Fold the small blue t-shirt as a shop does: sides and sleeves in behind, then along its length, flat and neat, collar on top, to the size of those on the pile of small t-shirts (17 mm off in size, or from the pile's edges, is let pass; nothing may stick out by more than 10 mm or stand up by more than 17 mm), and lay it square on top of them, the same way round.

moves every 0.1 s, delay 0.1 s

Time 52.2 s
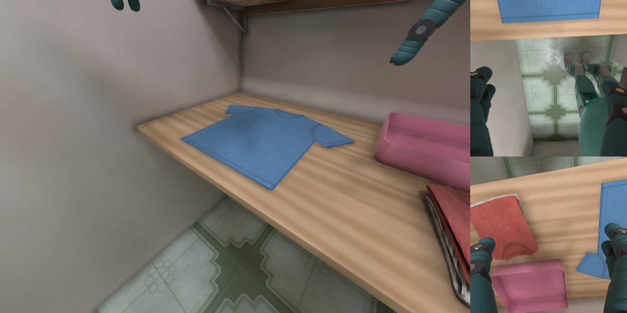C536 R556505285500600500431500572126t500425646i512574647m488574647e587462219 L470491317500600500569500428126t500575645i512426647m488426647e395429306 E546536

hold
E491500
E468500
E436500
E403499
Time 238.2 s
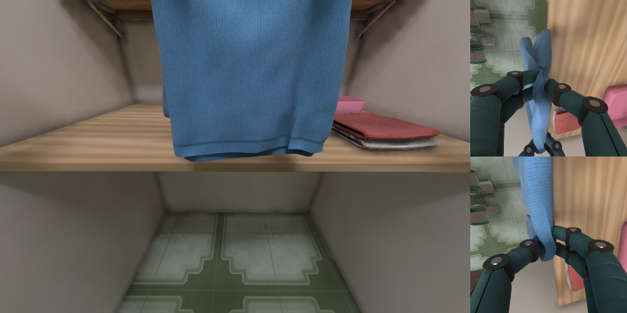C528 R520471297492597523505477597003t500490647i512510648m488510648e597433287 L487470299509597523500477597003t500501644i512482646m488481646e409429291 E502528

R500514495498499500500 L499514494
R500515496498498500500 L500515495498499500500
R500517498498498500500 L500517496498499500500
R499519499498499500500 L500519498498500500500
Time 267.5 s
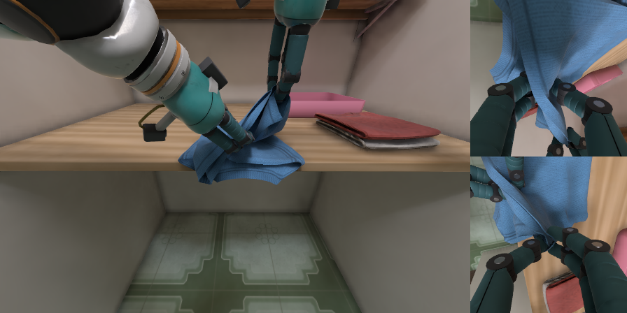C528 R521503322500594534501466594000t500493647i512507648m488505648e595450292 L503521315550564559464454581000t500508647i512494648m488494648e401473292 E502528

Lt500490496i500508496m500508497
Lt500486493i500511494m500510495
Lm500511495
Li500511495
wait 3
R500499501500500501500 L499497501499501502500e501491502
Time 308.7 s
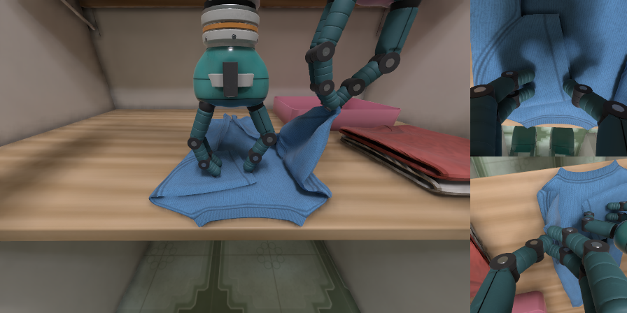C528 R527506300487599500401487507000t500496646i512507648m488503646e607450281 L496531302500600500600500501033t500526645i512476647m488476647e423452303 E502528

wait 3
Lt500496500i500504500m500504500
Lt500495500i500505500m500505500
L500501499i500505500m500505500
Lt500495500i500505500m500505500
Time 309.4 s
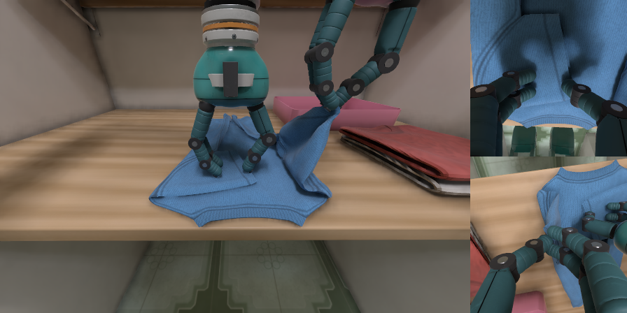C528 R527506300488599499401488507000t500496646i512507648m488503646e607450282 L496531302500600500600500501028t500523645i512478647m488478647e423452303 E502528

L501500499t500495500i500505500m500505500
Lt500495500i500505500m500505500
L500500500t500495500i500505500m500505500
Lt500495500i500505500m500505500
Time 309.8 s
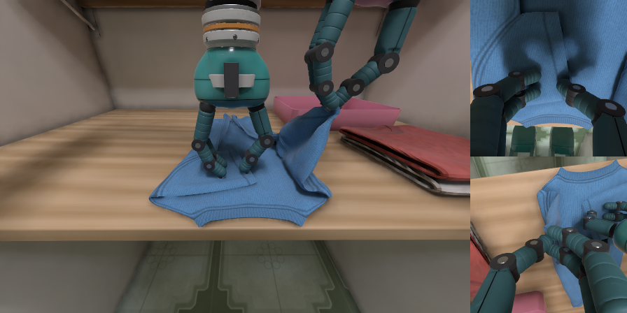C528 R527506300488599499401488507000t500496646i512507648m488503646e607450282 L496531302500600500600500501017t500517645i512484647m488484647e424452303 E502528

Lt500495500i500505500m500505500
Lt500495500i500505500m500505500
Lt500495500i500505500m500506500
Lt500495500i500506500m500506500
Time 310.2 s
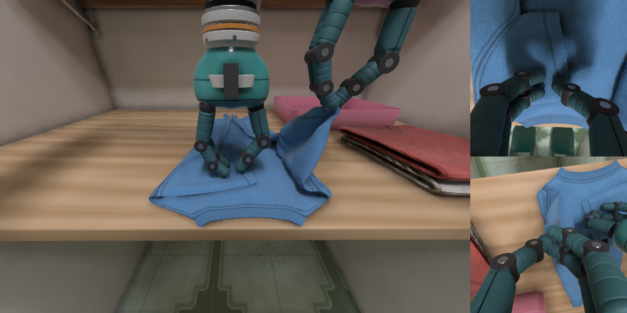C528 R527506300488599499401488507000t500496646i512507648m488503646e607450282 L496531302500600500600500501006t500512645i512489647m488489647e424452303 E502528

Lt500495500i500506500m500506500
Lt500495500i500506500m500506500
Lt500495500i500506500m500506500
Lt500495500
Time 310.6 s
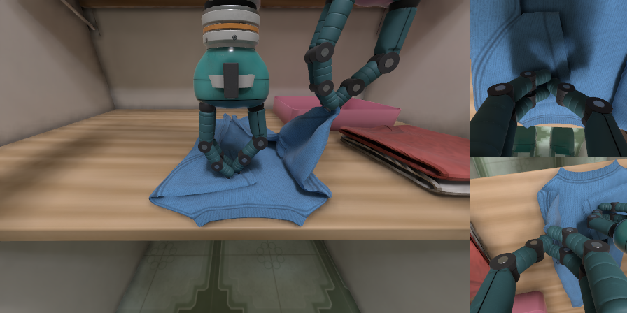C528 R527506300488599499401488507000t500496646i512507648m488503646e607450282 L496531302500600500600500501000t500506646i512495647m488495647e424452303 E502528

Lt500496498i500505498m500505498
L500499500t500491496i500508496m500508496
L500497500i500508496m500508496
L499494500t500491496
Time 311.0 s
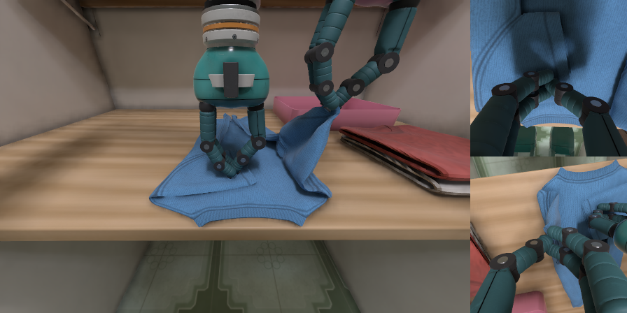C528 R527506300488599499401488507000t500496646i512507648m488503646e607450282 L496530302500600500600500501000t500504646i512498647m488498647e423452303 E502528

L499492500
L499491501
L499492501
L499493500t500501499i500498499m500498499
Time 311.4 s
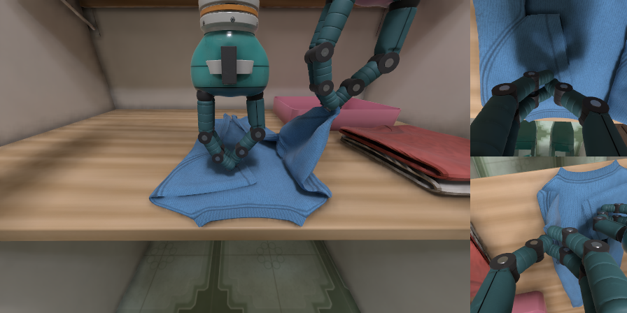C528 R527506300488599499401488507000t500496646i512507648m488503646e607450282 L495527302500600500600500501000t500504646i512498647m488498647e423451303 E502528

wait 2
L500500500t500496499i500502499m500502499
Lt500494498i500505498m500505498
hold
Lt500497499i500503499m500503499
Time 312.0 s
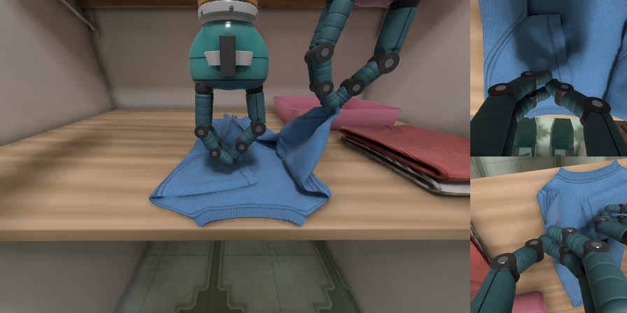C528 R527506300488599499401488507000t500496646i512507648m488503646e607450282 L495526302500600500600500501000t500504645i512497646m488497646e422449302 E502528

Lt500498499i500502499m500502499
hold
hold
hold
hold
Lt500497499
hold
hold
hold
Lt500498499
hold
hold
hold
hold
Lt500497499
hold
hold
Lt500498499
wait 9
L500501500t500499499i500501499m500501499
Lt500508500i500492500m500492500
L500503500t500516500i500486500m500486500
L499504500t500521500i500480500m500480500
L499505500t500517500i500483500m500483500
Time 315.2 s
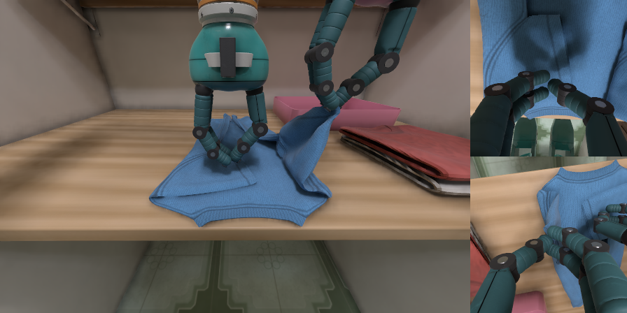C528 R527506300488599499401488507000t500496646i512507648m488503646e607450282 L495526302500600500600500501003t500511645i512491646m488491646e422450302 E502528

L500505500
L500506500
L499507500
L499508500
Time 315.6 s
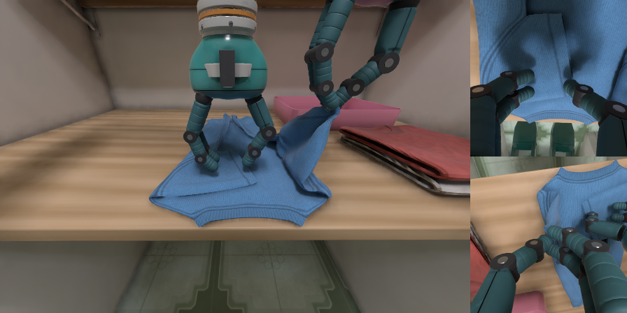C528 R527506300488599499401488507000t500496646i512507648m488503646e607450282 L495529302500600500600500501036t500527645i512474646m488474646e422452303 E502528

L500507500
L500504500
hold
hold
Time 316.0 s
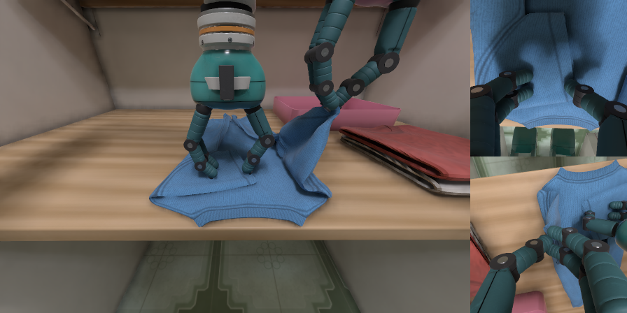C528 R527506300488599499401488507000t500496646i512507648m488503646e607450282 L495532302500600500600500501037t500527645i512474646m488474646e422453303 E502528

Lt500496500i500503500m500503500
Li500504500m500504500
Lt500496500
Lt500496500i500504500m500504500
Lt500496500i500504500m500504500
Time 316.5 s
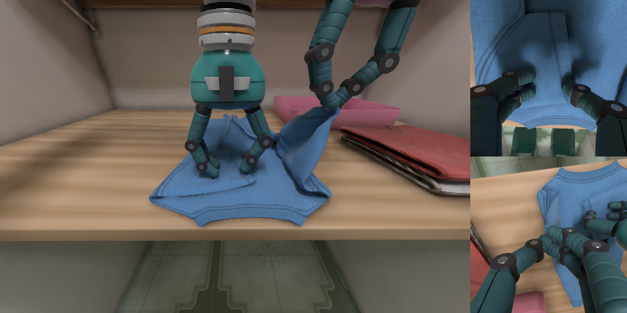C528 R527506300488599499401488507000t500496646i512507648m488503646e607450282 L494532302500600500600500501029t500524645i512477646m488477646e422453303 E502528

Lt500496500m500504500
Lt500496500i500504500m500504500
Lt500496500i500504500m500504500
Lt500496500i500504500m500504500
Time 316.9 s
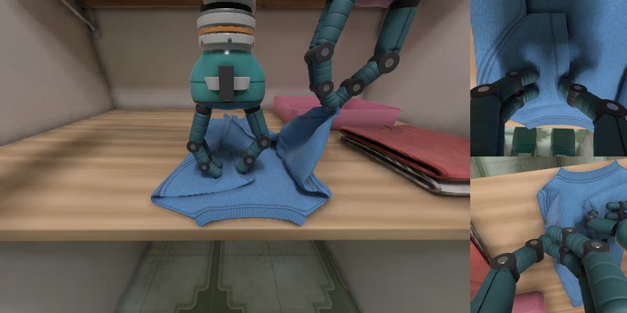C528 R527506300488599499401488507000t500496646i512507648m488503646e607450282 L494532302500600500600500501021t500519645i512481646m488482646e422453303 E502528

Lt500496500i500504500m500504500
Lt500496500i500504500m500504500
L500501500t500496500i500504500m500504500
Lt500496500i500504500m500504500
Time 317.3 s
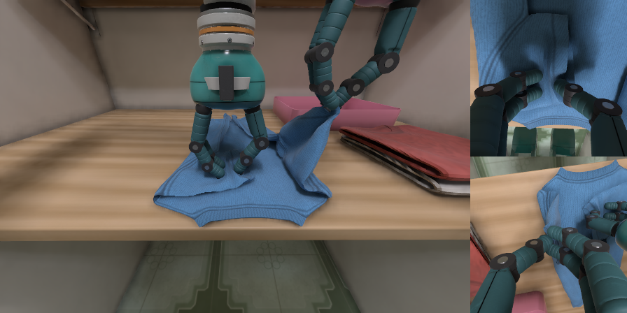C528 R527506300488599499401488507000t500496646i512507648m488503646e607450282 L494532302500600500600500501012t500514645i512486646m488486646e422453303 E502528

Lt500496500i500504500m500504500
Lt500496500i500504500m500504500
Lt500496500i500504500m500504500
Lt500496500i500504500m500505500
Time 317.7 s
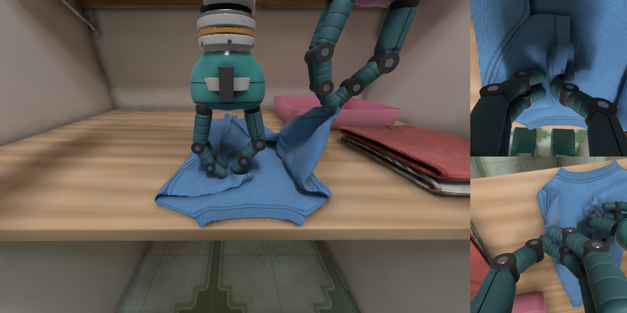C528 R527506300488599499401488507000t500496646i512507648m488503646e607450282 L494532302500600500600500501003t500510645i512490646m488490646e422453303 E502528

Lt500495500i500505500m500505500
Lt500495500i500505500m500505500
Lt500495500i500505500m500505500
Li500506499m500506499
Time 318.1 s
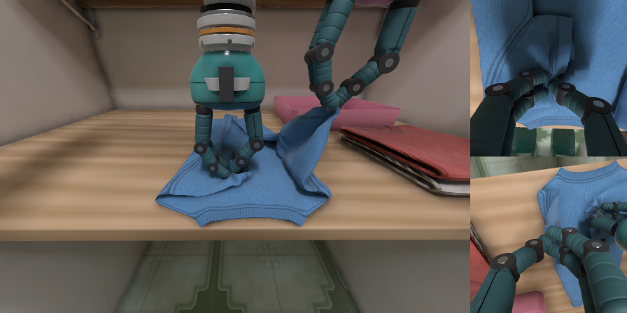C528 R527506300488599499401488507000t500496646i512507648m488503646e607450282 L495532302500600500600500501000t500507647i512493647m488493648e422453303 E502528

Lt500498499i500507499m500507499
Lt500493497i500505498m500506498
Lt500488495i500508496m500509496
Lt500484492i500510494m500511494
Li500510495
Lt500485493
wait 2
L499498500
L499495500
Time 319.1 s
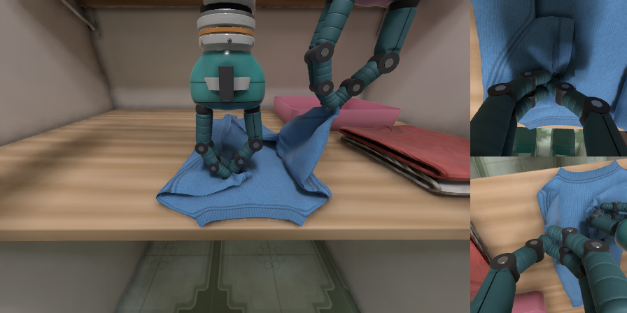C528 R527506300488599499401488507000t500496646i512507648m488503646e607450282 L494532302500600500600500501000t500506647i512495647m488494648e422453303 E502528

L499492500
L499491500
L499492501
L500494501
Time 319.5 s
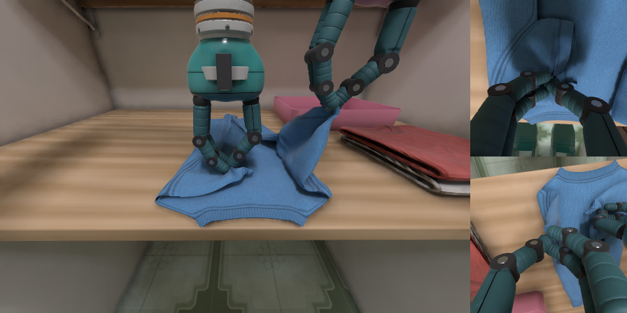C528 R527506300488599499401488507000t500496646i512507648m488503646e607450282 L494529302500600500600500501000t500506646i512495647m488494648e422451302 E502528

L500496501
hold
hold
hold
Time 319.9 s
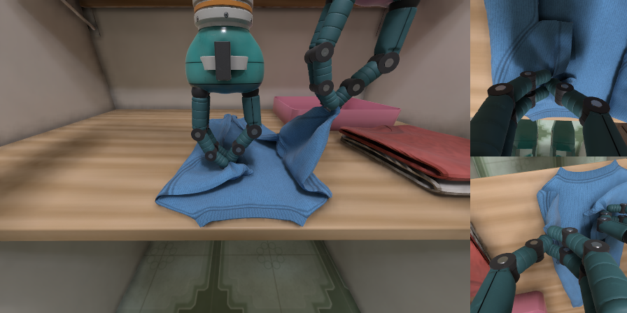C528 R527506300488599499401488507000t500496646i512507648m488503646e607450282 L494527302500600500600500501000t500505646i512495647m488494648e421450302 E502528

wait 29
L501496500
L501492500500499499500
L501489501500498499500
L501489502500498498500
L502491503500498498500
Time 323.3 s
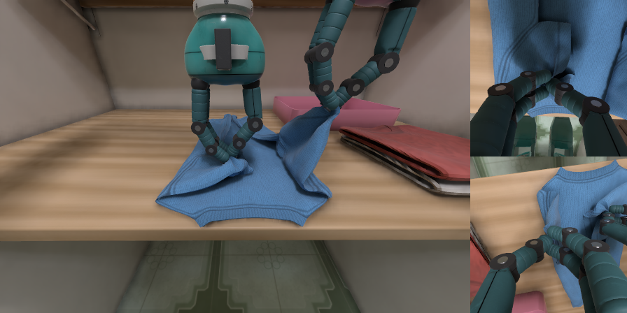C528 R527506300488599499401488507000t500496646i512507648m488503646e607450282 L494524302501600500600499502000t500505646i512495647m488494648e421449302 E502528

L502493504500498498500
L502495504500498498500
L503497504500497498500
L506501505500497498500
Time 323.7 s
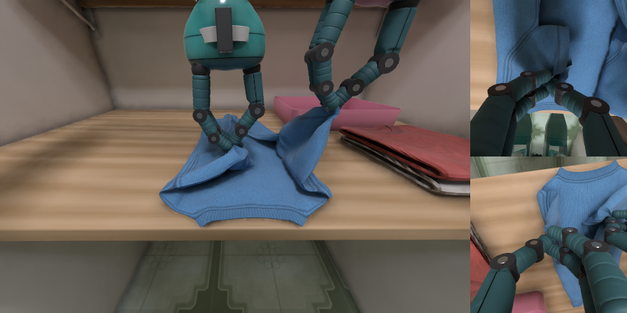C528 R527506300488599499401488507000t500496646i512507648m488503646e607450282 L495521304504600500600496505000t500505646i512495647m488494648e419448301 E502528

L508503505500497497500
L509504504500497497500e504502501
L510505504500496497500e504500501
L509506504499496498500e506504502
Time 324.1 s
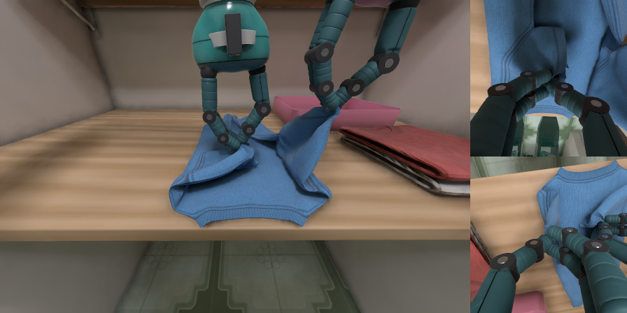C528 R527506300488599499401488507000t500496646i512507648m488503646e607450281 L498521306508600500599492510000t500505646i512495647m488494648e420449302 E502528

L508507502499497498500
L507506502500498498500
L506506502500498498500
L504508501500498498500
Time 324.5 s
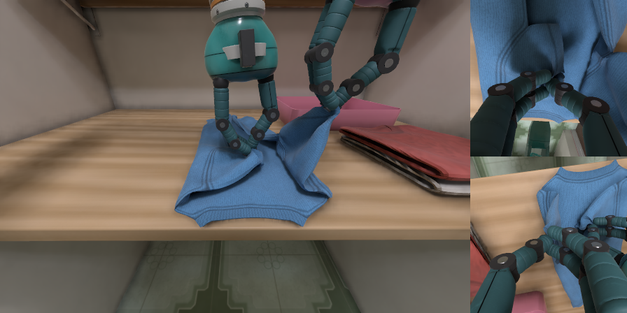C528 R527506300488599499401488507000t500496646i512507648m488503646e607450281 L502524307511599500598489515000t500505646i512495647m488494648e422451302 E502528

L503508501500498499500
L503508501500498499500
L503506501
L502504500
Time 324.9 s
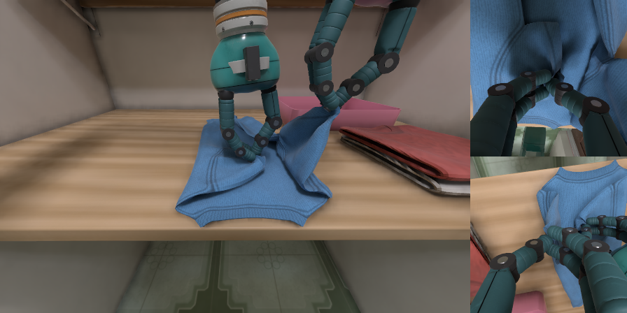C528 R527506300488599499401488507000t500496646i512507648m488503646e607450282 L504528307513599500598487518000t500505646i512495647m488494648e423453303 E502528

hold
hold
hold
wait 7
L501501500500500502500
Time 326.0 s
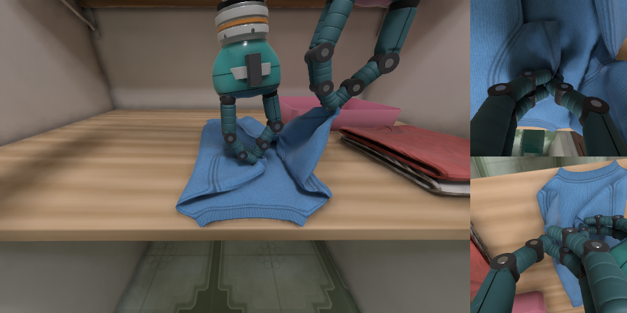C528 R527506300488599499401488507000t500496646i512507648m488503646e607450282 L504529307514599500597487518000t500505646i512495647m488494648e424454303 E502528

L501502500500500504500
L501503500500500505500
L501503500500500506500
L502503500500500506500
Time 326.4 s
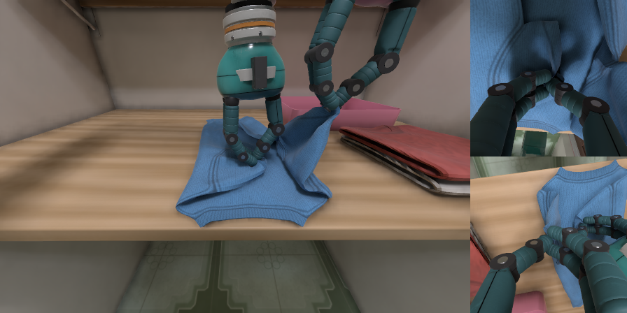C528 R527506300488599499401488507000t500496646i512507648m488503646e607450282 L504530307508600500598492518000t500505646i512495647m488494648e427454304 E502528

L501503500500500505500
L500502500500500503500
L500500500
hold
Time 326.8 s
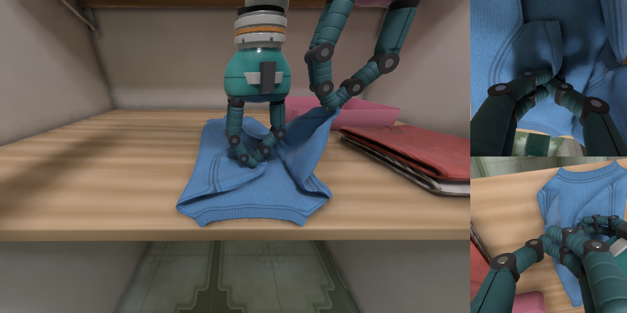C528 R527506300488599499401488507000t500496646i512507648m488503646e607450282 L504530308502600500598499518000t500505646i512495647m488494648e431453304 E502528

hold
Lt500503499
Lt500504499
hold
Lt500504499
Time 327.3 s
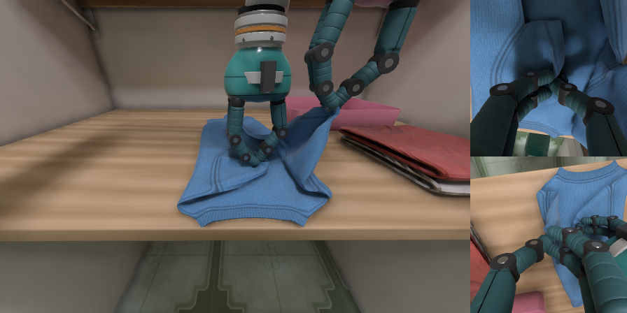C528 R527506300488599499401488507000t500496646i512507648m488503646e607450282 L505530308502600500598499518000t500511646i512499645m488499645e431453304 E502528

Lt500504499
Lt500504499
Lt500505500
Lt500506500
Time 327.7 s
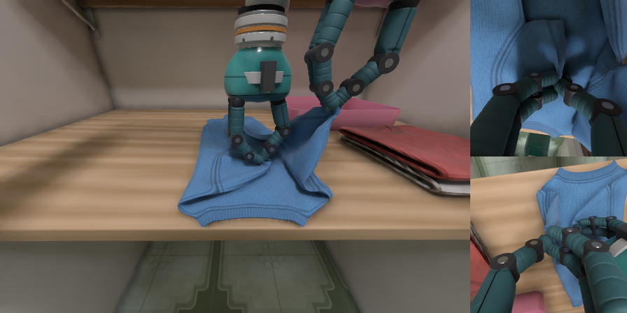C528 R527506300488599499401488507000t500496646i512507648m488503646e607450282 L505530308502600500598498518000t500516646i512504643m488505643e431453304 E502528

Lt500507501
Lt500507500
Lt500507500
Lt500507500
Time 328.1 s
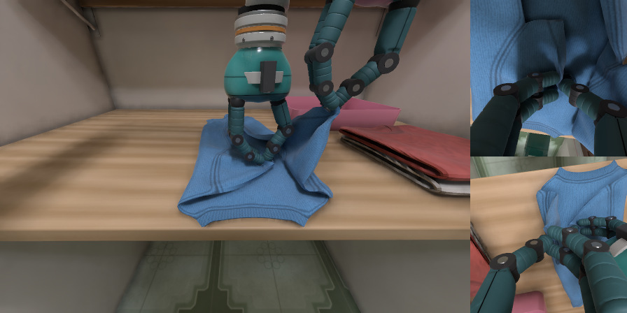C528 R527506300488599499401488507000t500496646i512507648m488503646e607450282 L505530308502600500598498518002t500524646i512504643m488505642e431453304 E502528

Lt500508500
Lt500508500
Lt500508500
Lt500508500
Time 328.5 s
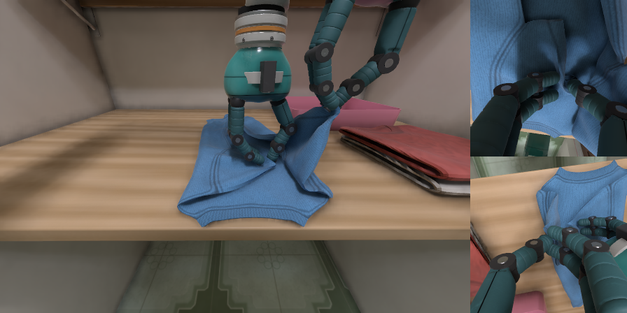C528 R527506300488599499401488507000t500496646i512507648m488503646e607450282 L505530308502600500598498518011t500533646i512504643m488505642e431453304 E502528

L500499500t500508499
L501497500
L501494501
L500492501t500502500
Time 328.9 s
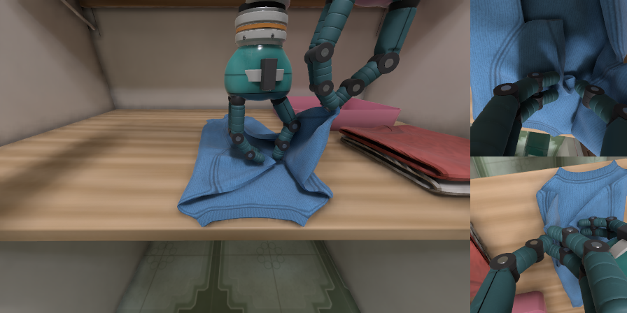C528 R527506300488599499401488507000t500496646i512507648m488503646e607450282 L505529308502600500598498518019t500541645i512504643m488505642e431453304 E502528

L500491501
L500489500
L494485503501499497500
L487482506501498494500
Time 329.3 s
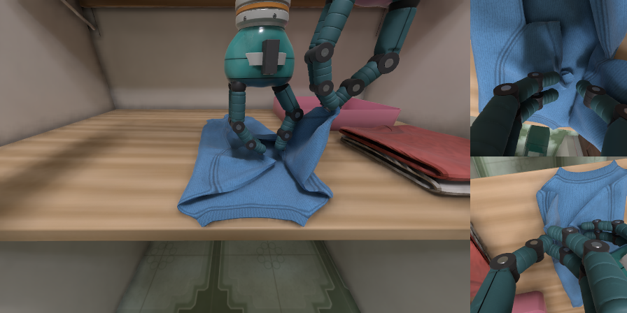C528 R527506300488599499401488507000t500496646i512507648m488503646e607450282 L505525308502600500598498518020t500542645i512504643m488505642e431451304 E502528

L477480511501498493500
L470479514502498493500
L469483518502496494500e461491487
L471488521502495496500
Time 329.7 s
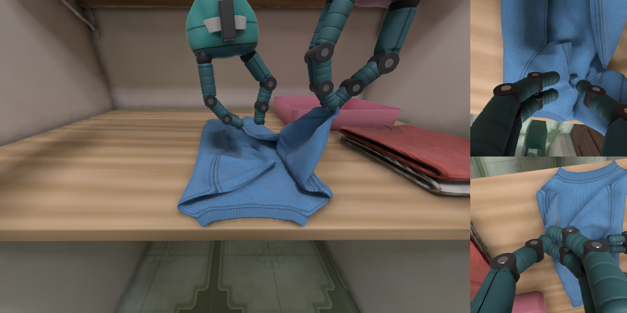C528 R527506300488599499401488507000t500496646i512507648m488503646e607450281 L493515314514599504596486523020t500542645i512504643m488505642e412446299 E502528

L473491525502494498500
L473492527502494499500
L474491527501495499500
L475492526501495498500
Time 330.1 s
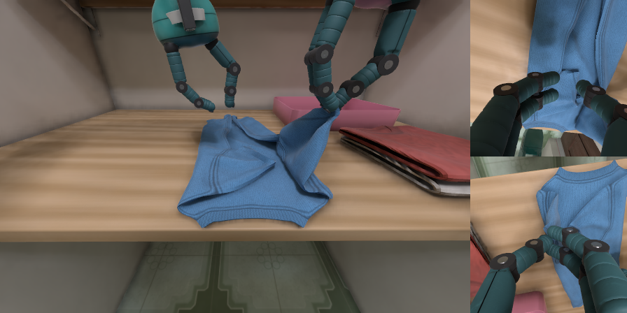C528 R527506300488599499401488507000t500496646i512507648m488503646e607450281 L482512324516599507594483529020t500542645i512504643m488505642e404446295 E502528

L478495524502495498500
L482497520502496499500
L489499513
hold
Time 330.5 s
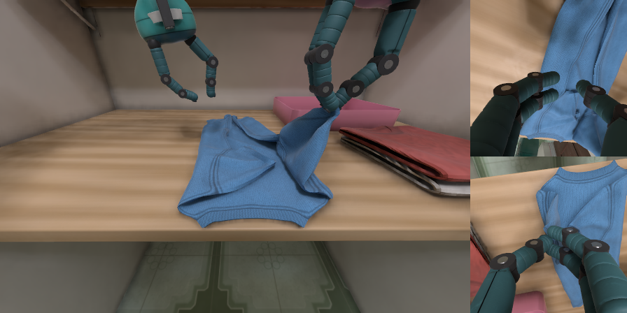C528 R527506300488599499401488507000t500496646i512507648m488503646e607450281 L473510334517598510592480535020t500542645i512504643m488505642e398446292 E502528

hold
hold
hold
R496500500 L500500501500499500500t500497500i500487503m500487503
R492500501 L500500502t500489500i500474504m500474504
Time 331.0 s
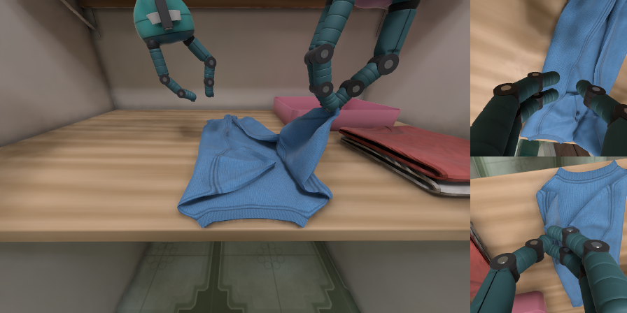C528 R527506300488599499401488507000t500496646i512507648m488503646e607450281 L473510334517598510592480535020t500542645i512504643m488505642e398447292 E502528

R489500502500501499500 L499500503500499500500t500488500m500475504
R487499502500502499500 L499500503500499500500t500488500
R487499502500502499500 L499500503t500488500
R487500502500502498500 L498500503501499500500t500500499i500500499m500500499
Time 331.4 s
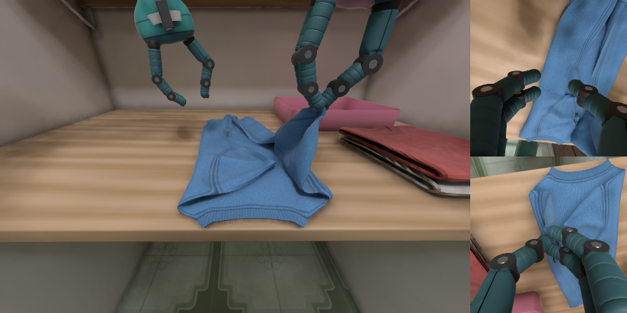C528 R523506301489599499401489508000t500496646i512507648m488503646e602450285 L473510335517598511591480536033t500531646i512481647m488481647e398447292 E502528

R486500502 L498500504501498500500t500497500i500499500m500499500
R486499502500502499500 L498501505t500498500i500501500m500501500
R486499502500502499500 L498501505500498499500t500492499i500504499m500503499
R484500501500502499500 L498501505t500489497i500507498m500507498
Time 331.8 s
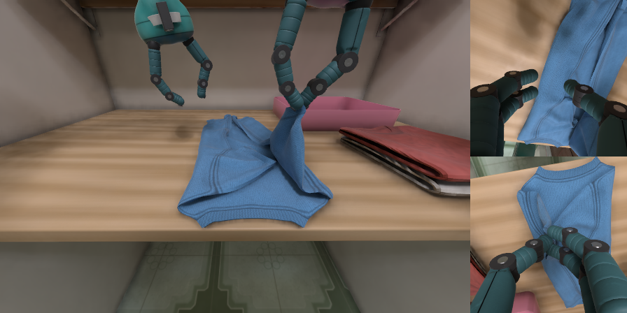C528 R517506302491600500401491511000t500496646i512507648m488503646e596450289 L472510337517598512590480538030t500526645i512479646m488480646e398447292 E502528

R483501502500503498500 L499501505500498500500t500499500i500499500m500499500
R483501503500503498500 L499501504t500502501m500496501
R484503503500503499500 L498501505501498500500t500504502
R484504502500503500500 L498501505
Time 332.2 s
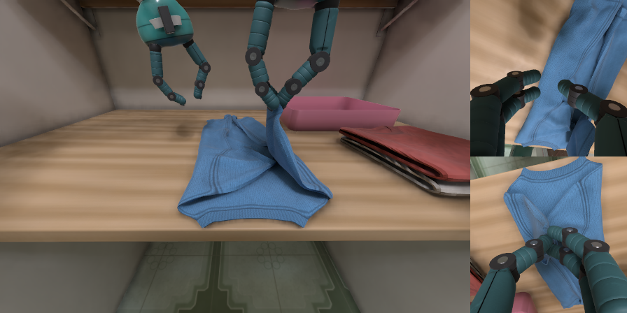C528 R510506302493600500401494515000t500496646i512507648m488503646e588450293 L471511339517598512589479540022t500521645i512481646m488481646e398447293 E502528

R484506502500503500500 L498500505501498500500
R483508503500504499500 L499500505
R484510504500504499500 L498500505500498499500
R485511504500503500500e484502505 L498500504500498499500
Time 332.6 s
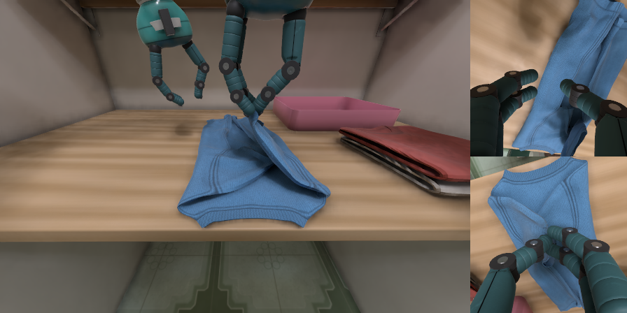C528 R503509304494600500402495520000t500496646i512507648m488503646e580451296 L471511342517598514588479542027t500523646i512480646m488479646e398448293 E502528

R487512503500504500500 L498500505501498500500e501497500
R487512502500504499500 L498500505501498500500
R487511501500503499500 L499500505500498500500
R488511502500503500500 L499501505500498500500
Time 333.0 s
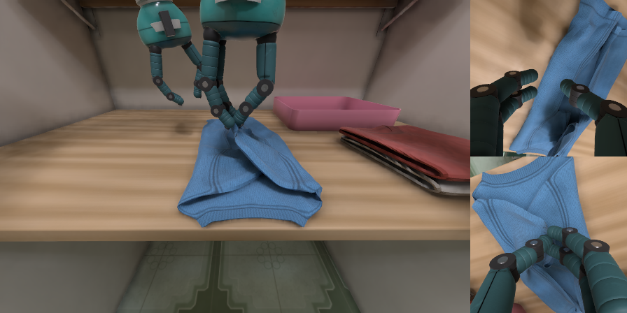C528 R496514305496600500404496526000t500496646i512507648m488503646e572454299 L470511344517597515586478545027t500523646i512480646m488479646e399447293 E502528

R488511502500503500500 L499501505
R489512503500503500500 L498500505501498499500
R490512503500503500500 L498500505
R491512503500503500500 L498500505500499500500
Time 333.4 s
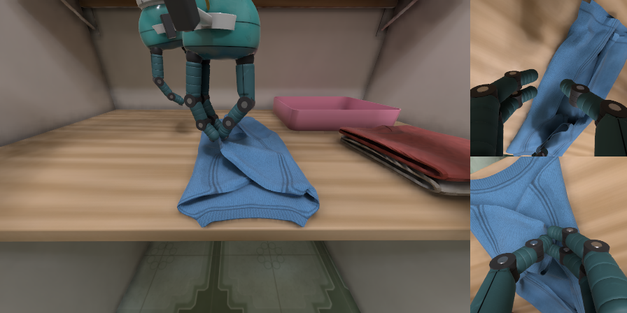C528 R491519306496600500405496530000t500496646i512507648m488503646e568456300 L469511346517597516585477547027t500523646i512480646m488479646e399447293 E502528

R491511502500503500500 L499500504500499500500
R491510502500503501500 L500500503500498500500
R492509501500502501500 L499500503
R493508501500502500500 L499500503501499500500
